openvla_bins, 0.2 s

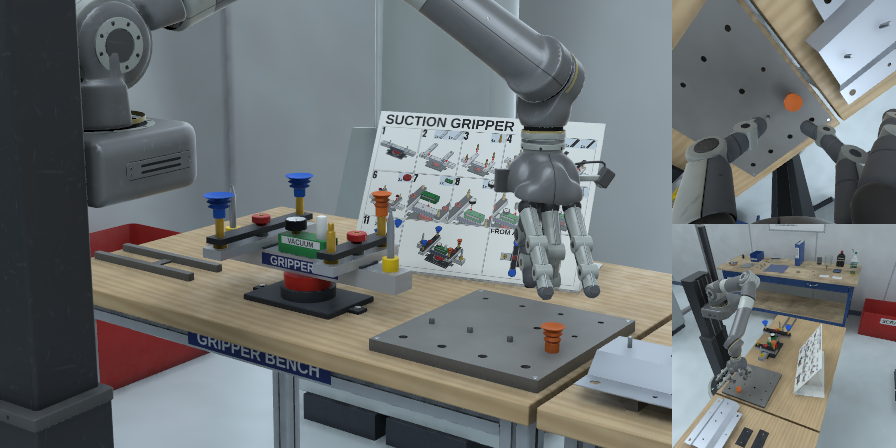R 280 74 1543, 0 99 16, 12 16 -98, 45, tips 0 -36 176, 30 124 157, 0 33 178, -30 124 157. Base. Camera 555, -1 -97 -24

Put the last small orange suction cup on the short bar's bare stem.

138 145 120 128 128 128 75 128 128 128 128 128 128 128 128 128 128 128 128 128 128 128
